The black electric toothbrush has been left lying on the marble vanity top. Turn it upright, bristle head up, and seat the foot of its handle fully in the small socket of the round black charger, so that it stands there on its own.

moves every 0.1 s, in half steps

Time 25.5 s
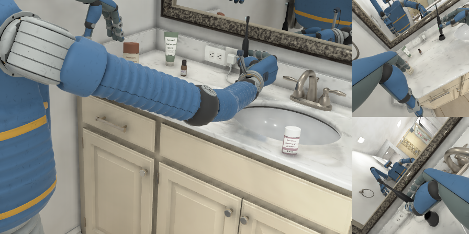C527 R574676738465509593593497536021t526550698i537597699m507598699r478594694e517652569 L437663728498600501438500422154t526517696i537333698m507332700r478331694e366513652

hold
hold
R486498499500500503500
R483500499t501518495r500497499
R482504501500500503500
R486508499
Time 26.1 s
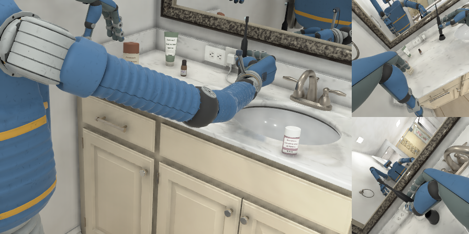C527 R573677738465509593593498536021t526550698i537597699m507598699r478594694e517653569 L437663728498600501438500422154t526517696i537333698m507332700r478331694e366513652

R487516498
R490522495
R493528495
R493528495
R494530497
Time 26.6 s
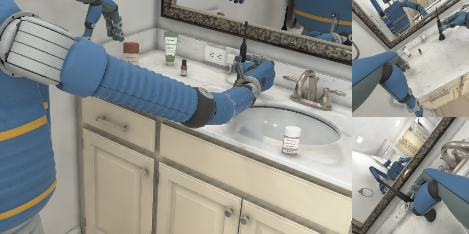C527 R572682738464508593593498536021t526550698i537597699m507598699r478594694e515654571 L437663728498600501438500422154t526517696i537333698m507332700r478331694e366513652

R493532498
R493530498
R492526497
R492516497499502501500
hold
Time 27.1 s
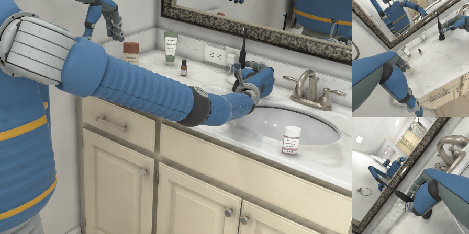C527 R572688738464508593593498536021t526550698i537597699m507598699r478594693e512655574 L437663728498600501438500422154t526517696i537333698m507332700r478331694e366513652

hold
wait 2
Rt500509498i500493498m500498500r500499500
Rt499500500i500499500m500499500r500500501
Rt500499500i500502500m500502500r500502500
Rt500498500i500503500m500503500r500503500
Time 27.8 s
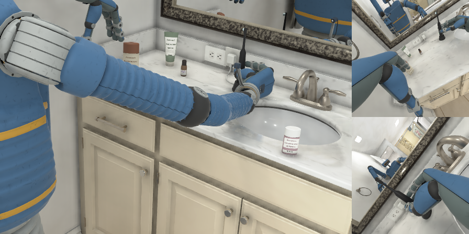C527 R572688738465508593594499535025t527548698i537599700m507599699r478595694e512655574 L437663728498600501438500422154t526517696i537333698m507332700r478331694e366513652

Rt500497500i500504500m500504500r500504499
Rt500492500i500508500m500508500r500511500
Rt500486500i500515500m500514500r500522500
Rm500512500r501516500
Rm500508500r500509500
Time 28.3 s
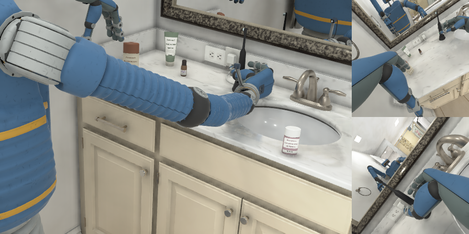C527 R572689738465508593594499535054t526535698i537615700m507614699r478616694e512656574 L437663728498600501438500422154t526517696i537333698m507332700r478331694e366513652

Rt500498500
hold
hold
R495494486t500498500i500502500m500502500r500502500
R503488468
R511482444t500495500i500505500m500505500r500505500
